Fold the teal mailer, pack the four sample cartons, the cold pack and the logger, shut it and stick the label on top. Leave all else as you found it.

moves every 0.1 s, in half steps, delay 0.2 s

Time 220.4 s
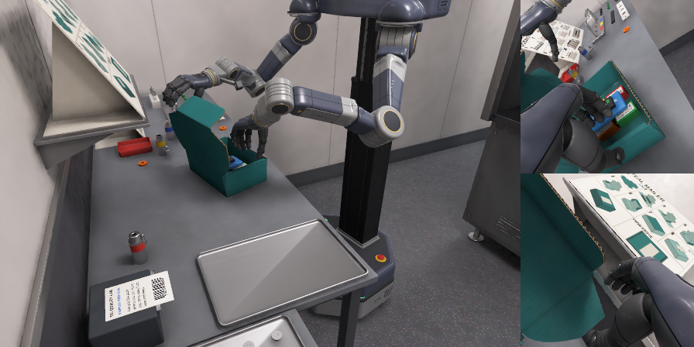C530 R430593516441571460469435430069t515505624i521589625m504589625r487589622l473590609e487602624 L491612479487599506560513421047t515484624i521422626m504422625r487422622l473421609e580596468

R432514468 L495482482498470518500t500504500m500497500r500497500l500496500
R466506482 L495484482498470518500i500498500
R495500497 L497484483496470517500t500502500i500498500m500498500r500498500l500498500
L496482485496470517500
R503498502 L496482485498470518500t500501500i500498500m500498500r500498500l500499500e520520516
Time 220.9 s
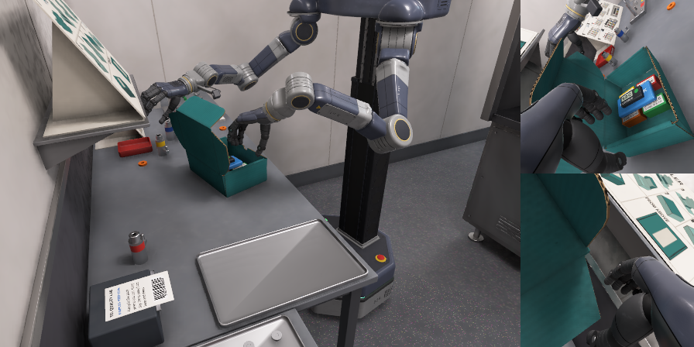C530 R414596510440571463470437428069t515505624i521589625m504589625r487589622l473590609e481596618 L488607473470595498578523441058t515490625i521417626m504417625r488417622l472414609e588603472

L494482484498470518500t500501500l500499500
L492484483498470518500t500502500i500498500m500498500r500498500l500498500
L493484485495470518500
L493482485495470518500t500502500m500498500r500498500
L493482485498470518500m500499500
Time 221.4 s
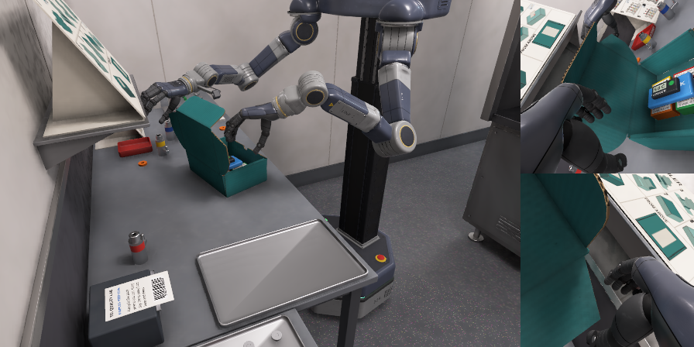C530 R414596510440571463470437429069t515505624i521589625m504589625r487589622l473590609e482596618 L486603468457589484587536465062t515491625i521415626m504415625r488414622l472411609e592609478

L493484485498470518500t500502500i500498500m500499500l500499500
L494484484496470517500m500499500
L492482483496470517500t500502500m500498500r500498500l500498499
L491482484496470519500
L491484484496470519500t500502500i500498500m500498500
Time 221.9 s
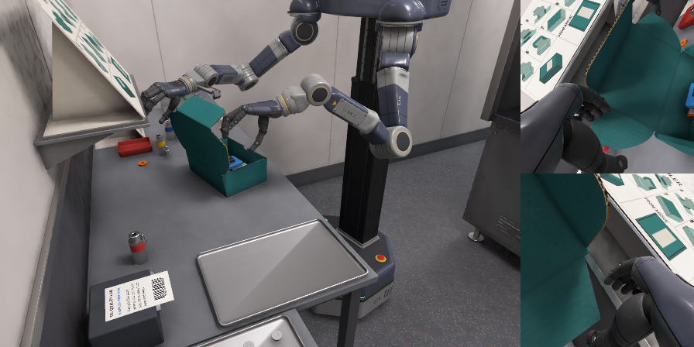C530 R414596510440571463470437429069t515505624i521589625m504589625r487589622l473590609e482596618 L483598462450580468586550490066t515494625i521413626m504413625r488413622l472411609e592615486

L491486482496472517500
L485490473497476512500
L472498452499482509500
L457506439498490506500
L442512436
